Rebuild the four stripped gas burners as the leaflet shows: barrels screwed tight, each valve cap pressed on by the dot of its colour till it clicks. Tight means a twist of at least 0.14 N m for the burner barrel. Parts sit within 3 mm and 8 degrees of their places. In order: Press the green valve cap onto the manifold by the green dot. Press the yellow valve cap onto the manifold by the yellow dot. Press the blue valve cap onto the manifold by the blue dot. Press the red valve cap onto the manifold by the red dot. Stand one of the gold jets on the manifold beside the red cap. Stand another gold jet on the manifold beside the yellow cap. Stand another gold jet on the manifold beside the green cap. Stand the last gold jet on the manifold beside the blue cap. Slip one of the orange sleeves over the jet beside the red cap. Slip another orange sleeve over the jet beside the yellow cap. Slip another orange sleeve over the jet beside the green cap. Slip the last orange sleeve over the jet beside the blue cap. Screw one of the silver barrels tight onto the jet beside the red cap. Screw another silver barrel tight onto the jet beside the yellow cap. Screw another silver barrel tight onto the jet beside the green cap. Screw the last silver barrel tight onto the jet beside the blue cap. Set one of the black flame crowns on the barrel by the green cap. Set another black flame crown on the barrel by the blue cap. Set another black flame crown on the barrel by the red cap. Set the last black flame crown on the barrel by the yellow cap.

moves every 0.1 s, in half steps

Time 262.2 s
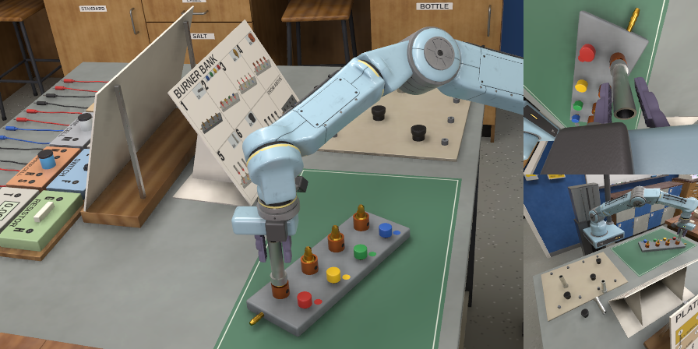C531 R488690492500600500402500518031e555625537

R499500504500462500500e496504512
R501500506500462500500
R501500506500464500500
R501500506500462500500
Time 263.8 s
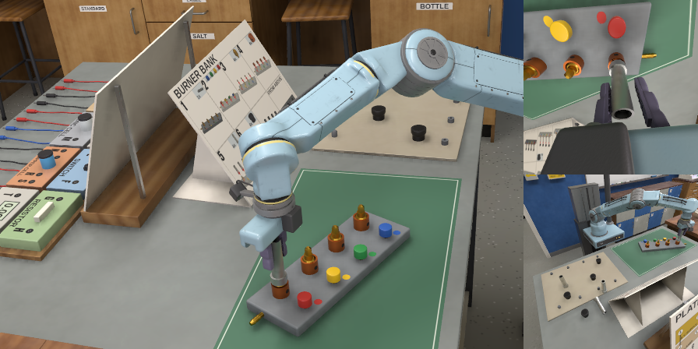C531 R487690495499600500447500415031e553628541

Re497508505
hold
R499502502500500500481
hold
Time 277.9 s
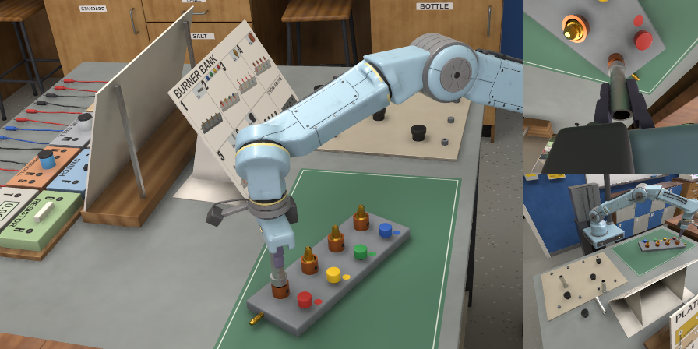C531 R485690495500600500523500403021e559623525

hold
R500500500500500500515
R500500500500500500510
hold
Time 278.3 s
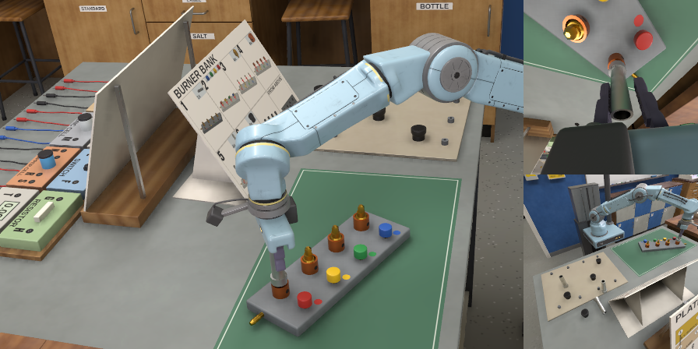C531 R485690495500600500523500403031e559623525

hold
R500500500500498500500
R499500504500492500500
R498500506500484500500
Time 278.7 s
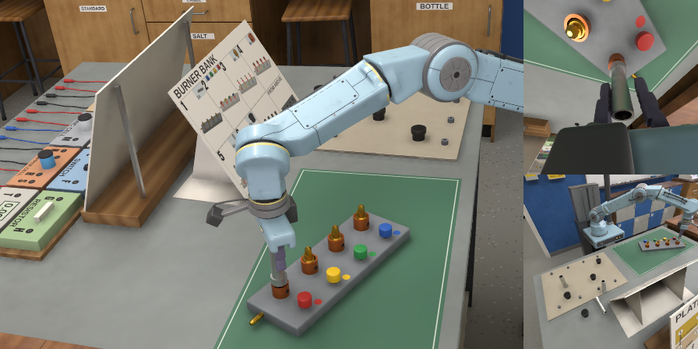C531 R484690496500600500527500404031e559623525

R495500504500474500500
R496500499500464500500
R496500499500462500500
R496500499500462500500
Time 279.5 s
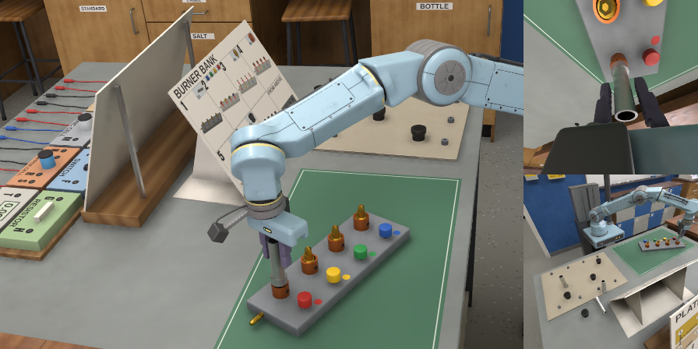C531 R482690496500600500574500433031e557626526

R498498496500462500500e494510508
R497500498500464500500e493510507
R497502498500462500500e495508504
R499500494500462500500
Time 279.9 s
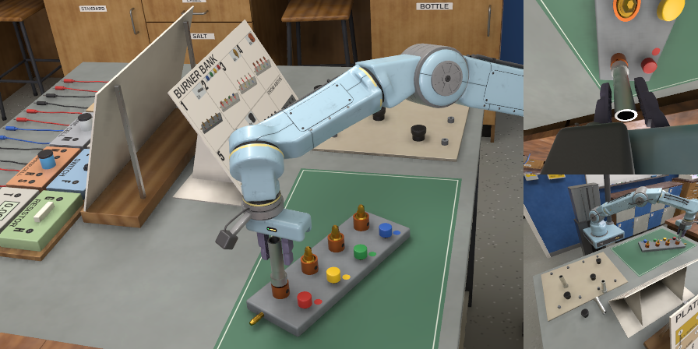C531 R482690495500600500590500457031e556627527

R499500494500462500500
R498500496500462500500
R500500497501462498500
R499502494501462498500
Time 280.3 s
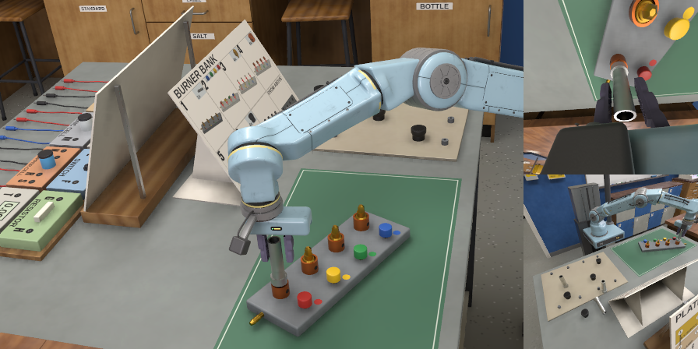C531 R482690494500600500598500482031e555629527

R499500492500462500500
R499500494500462500500
R500500497500462500500
R500500497500462500500
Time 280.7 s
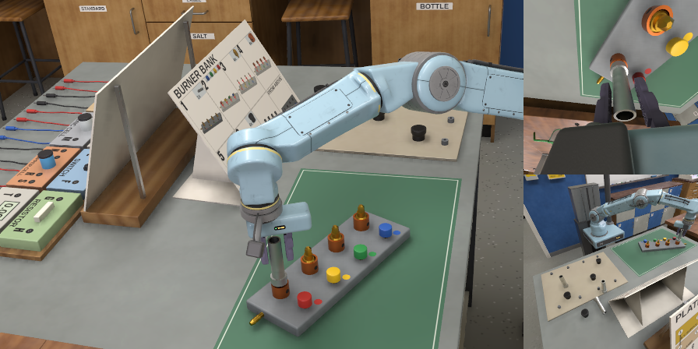C531 R481690493500600500599500515031e555630527

R501500496500462500500
R501500496500464500500
R502500497500462500500
R502500497500462500500
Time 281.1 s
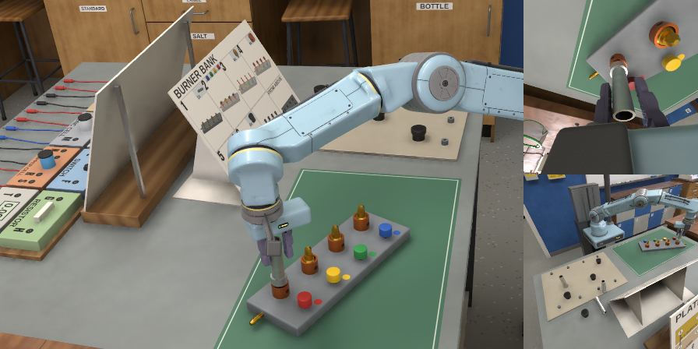C531 R482690492500600500591500542031e555630527

R502500497500462500500
R501502496500462500500
R501500496500462500500
R502500497500462500500
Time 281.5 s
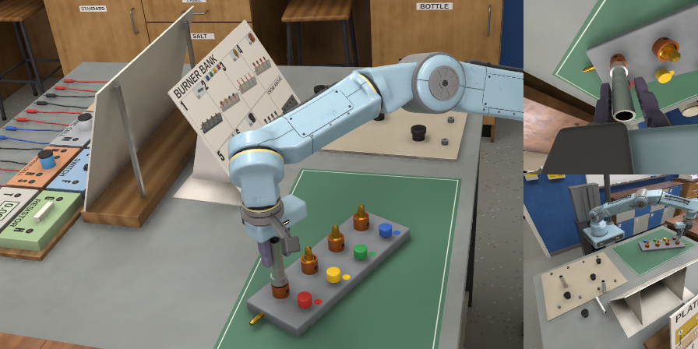C531 R482690491500600500574500567031e555631527

R503500495500462500500
R503500495500464500500
R503500495500462500500
R504500498500462500500e497496510
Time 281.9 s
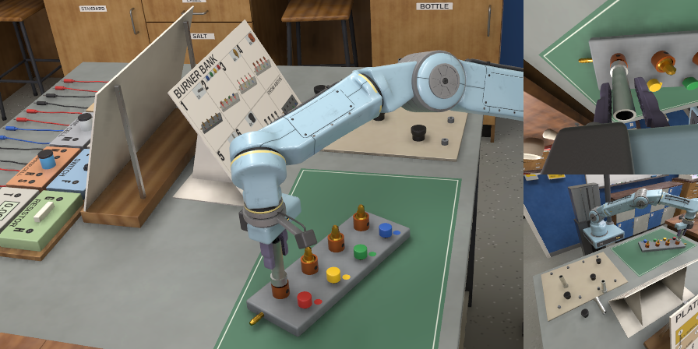C531 R483690490500600500552500585031e555630527

R504500498500462500500e497496510
R504500498500462500500e500498507
R504500498500462500500
R506498499500462500500
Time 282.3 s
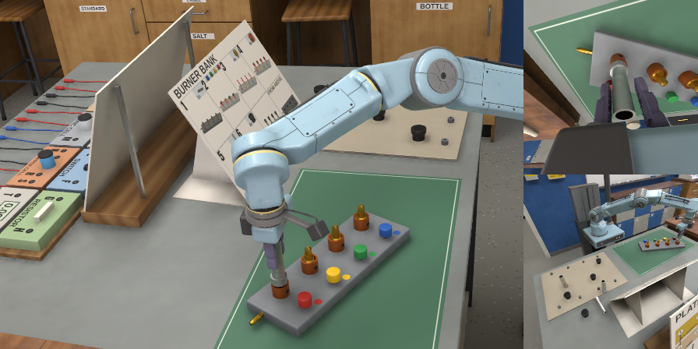C531 R484690490500600500525500597031e554630529

R504500501500462500500
R504500498500464500500
R504500498500464500500
R506498499500462500500
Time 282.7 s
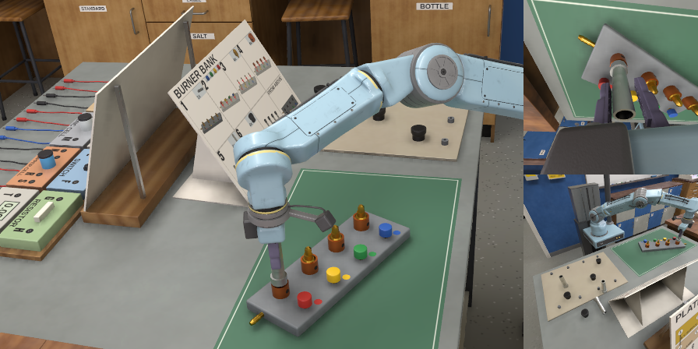C531 R485690489500600500500500600031e555629530

R506500499500462500500
R506500499500462500500
R504500501500462500500
R505498503500462500500
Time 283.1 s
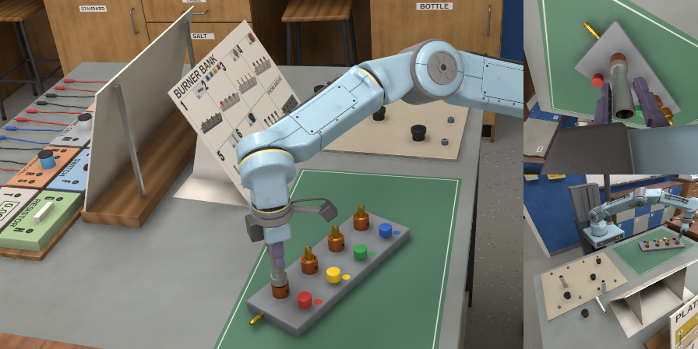C531 R486690489500600500468500595031e555628531

R503500502500462500500
R503500502500462500500
R503502502500462500500
R504500501499462502500
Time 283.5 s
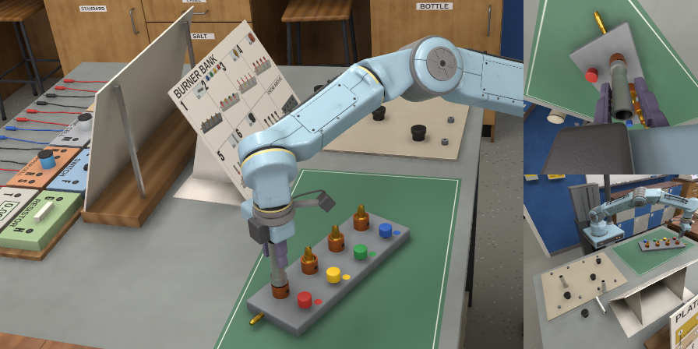C531 R487690490500600500444500583031e555627533

R504500501500462500500
R505500503500462500500
R504502505500462500500e497502515
R504500505500462500500
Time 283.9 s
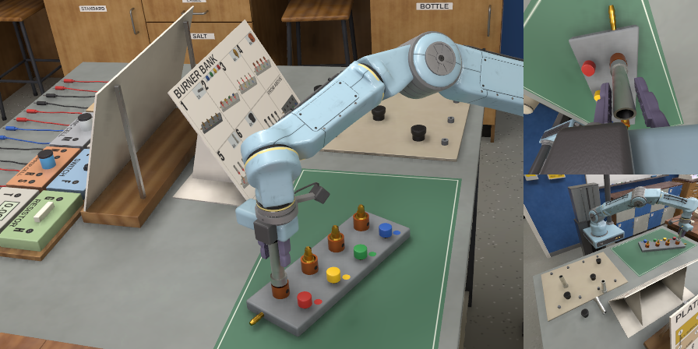C531 R488690491500600500420500561031e555626535

R502500504500462500500
R503500502500462500500
R504500505500462500500
R502500504500462500500
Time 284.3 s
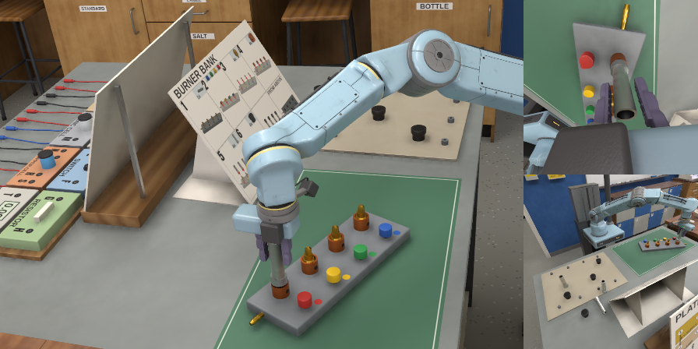C531 R488690492500600500406500535031e555626537

R502498504500462500500
R502500504500464500500
R501500506500462500500
R499500504500462500500
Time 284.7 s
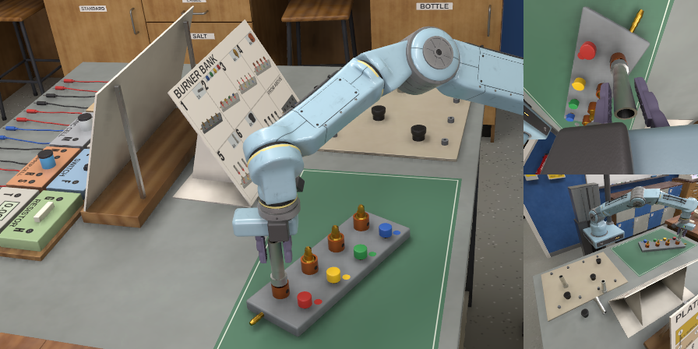C531 R489690493500600500400500506031e555626538

R499500504500462500500
R499500504500462500500
R499500504500462500500
R499502504500462500500
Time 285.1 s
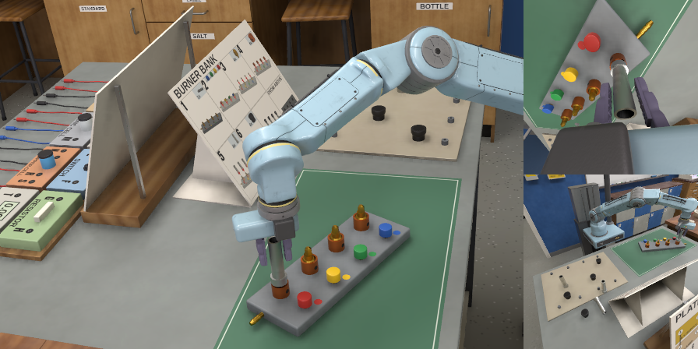C531 R488690493500600500402500481031e555626539

R498500506500462500500
R498498506500464500500
R499500504500462500500e495506511
R499502502500462500500
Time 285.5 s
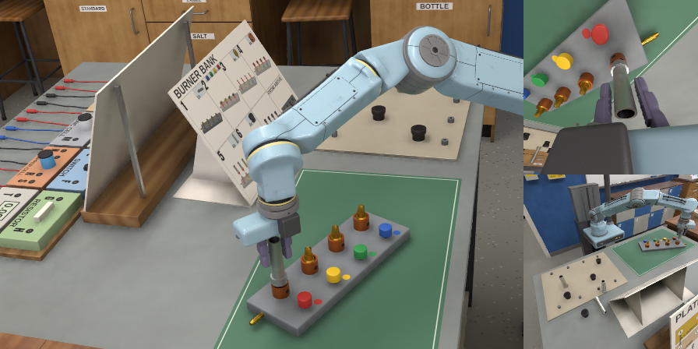C531 R488690494500600500412500453031e554626541

R498500503500462500500
R497498505500462500500
R495500504500462500500
R494502501500462500500
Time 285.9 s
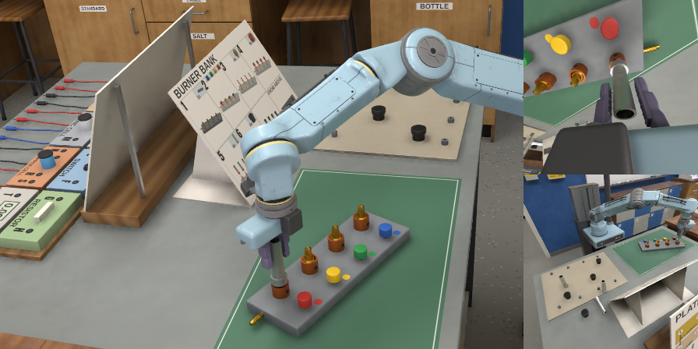C531 R487690495500600500431500427031e553627542

R497500498500462500500
R496500499500466500500
R497500500500480500500
hold
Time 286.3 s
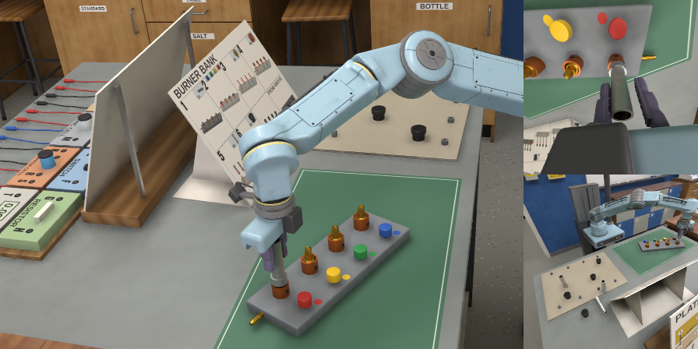C531 R487690495500600500447500415031e553628541

R500500500500498500500
R500500500500500500481
hold
hold
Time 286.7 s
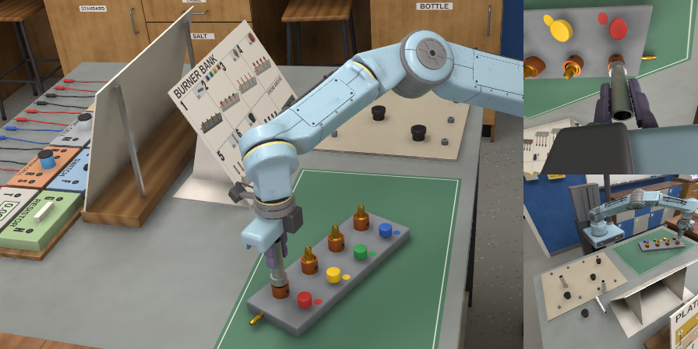C531 R487690495500600500448500415024e553628541

hold
hold
hold
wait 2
R502500501500514500500
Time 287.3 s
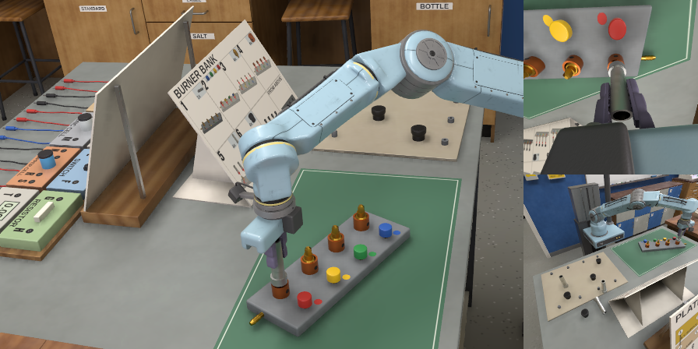C531 R487690495500600500448500415021e553628541

R502500501500528500500
R503500500500534500500
R503500500500536500500
R503502500500536500500
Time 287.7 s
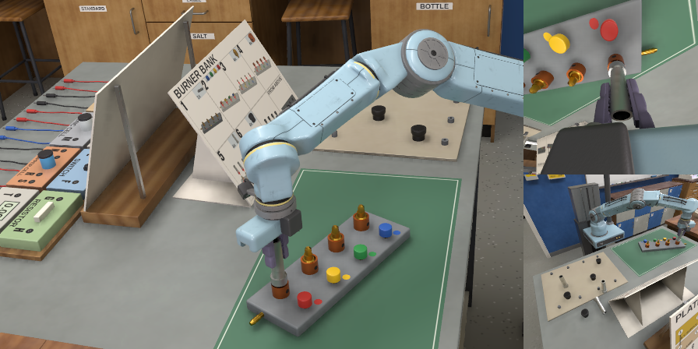C531 R487690494500600500429500429021e553628541

R500502500500534500500
R500502500500522500500
hold
hold
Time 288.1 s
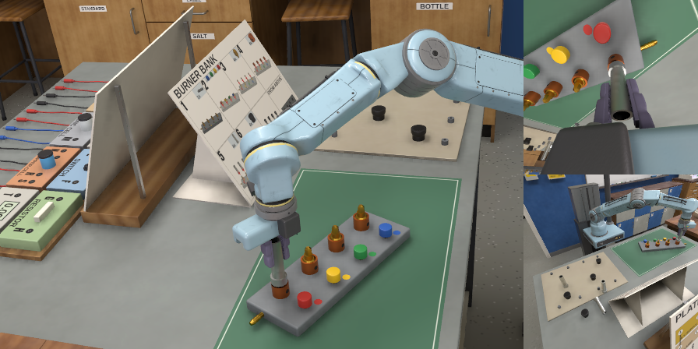C531 R487690494500600500419500441021e554627540

R500502503500516500500e498504506
R502500501500530500500
R502500501500534500500
R502500501500536500500
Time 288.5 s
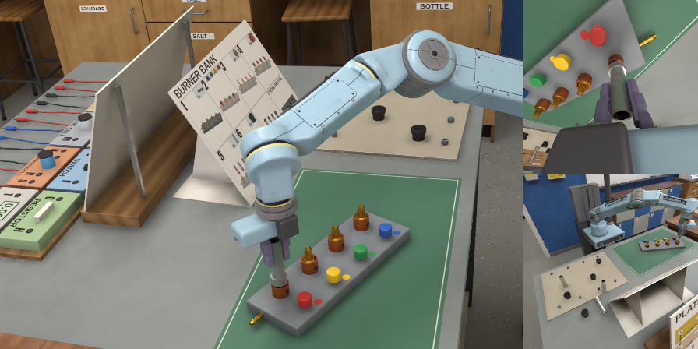C531 R488690494500600500411500455021e554627540

R500500500500536500500
R500500500500532500500
R502500501500522500500
hold
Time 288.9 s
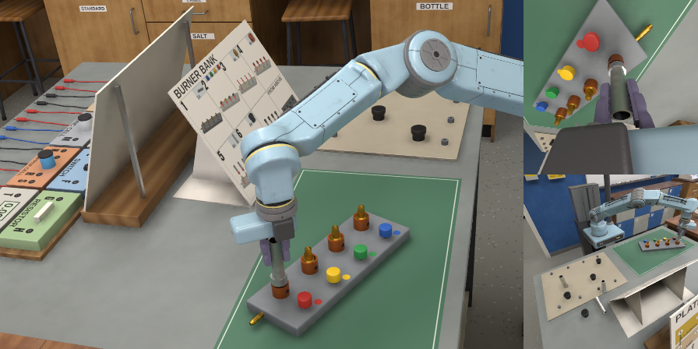C531 R488690493500600500403500476021e554627539

hold
R500500503500516500500
R502500501500530500500
R500500500500536500500
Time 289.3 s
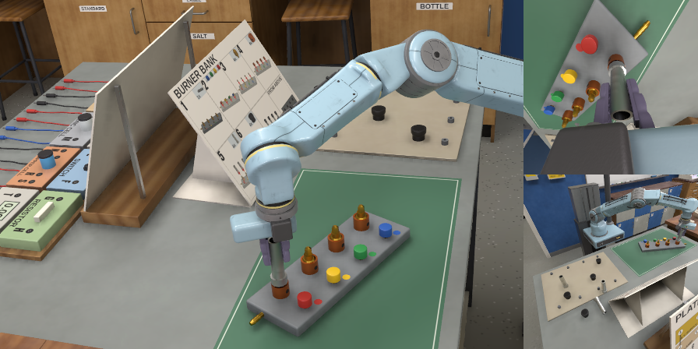C531 R488690493500600500401500484021e554627538

R500500500500536500500
R500500500500536500500
R500500500500534500500
R500500503500522500500
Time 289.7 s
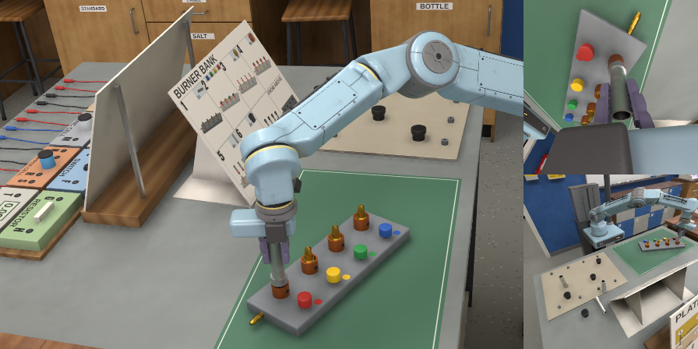C531 R488690492500600500400500509021e554627537

R500500503
hold
hold
R500500503500516500500
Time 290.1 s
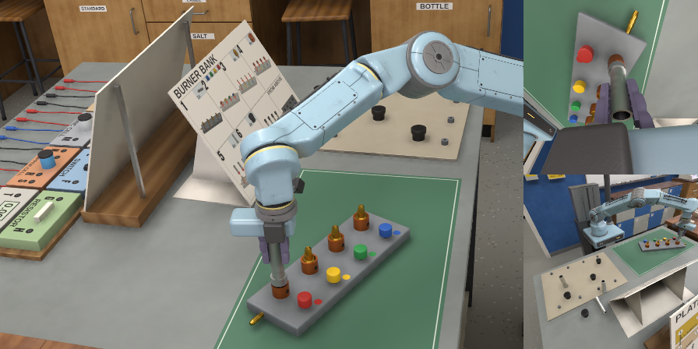C531 R487690492500600500401500515021e554627537

R500500500500530500500
R500500500500534500500e498502503
R499500502500536500500
R499500502500536500500
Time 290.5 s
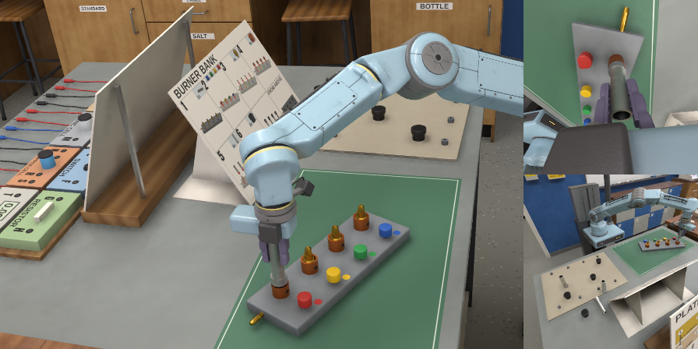C531 R487690491500600500408500538021e554627536

R499500502500534500500
R500500503500522500500
hold
hold
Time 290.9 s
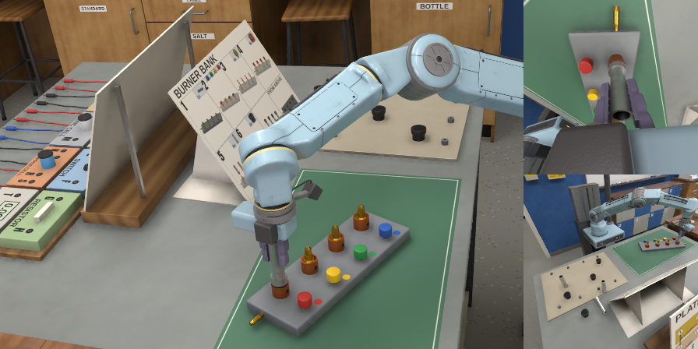C531 R487690491500600500414500552021e554627536

R500500503500516500500
R499500502500530500500
R499500502500536500500
R499500502500536500500
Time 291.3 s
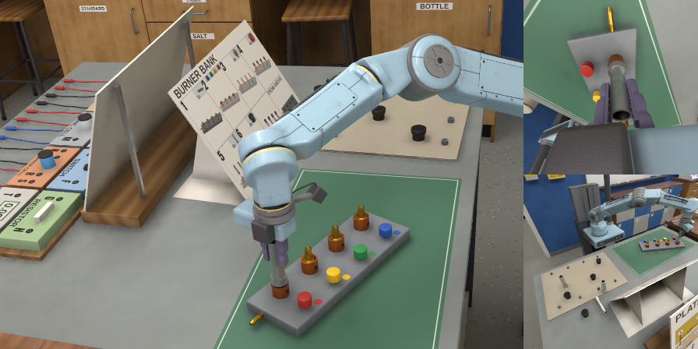C531 R487690491500600500425500566021e554627535

R499500502500536500500
R499500502500534500500
R500500503500522500500
hold
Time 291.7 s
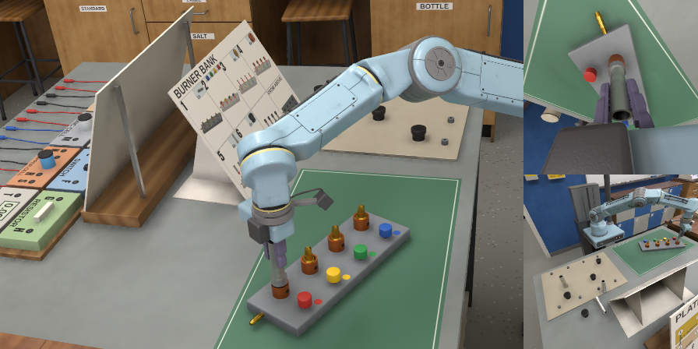C531 R486690490500600500440500580021e555627534

hold
R500502503500516500500
R499502502500530500500
R499502502500536500500
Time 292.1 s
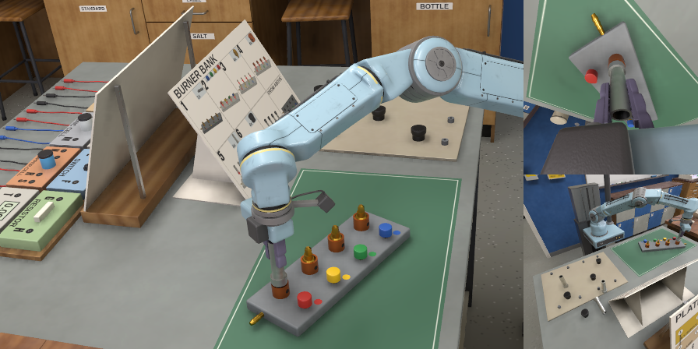C531 R486690490500600500449500586020e555627533

R499502502500536500500
R499502502500536500500
R499502502500534500500
R500502503500522500500
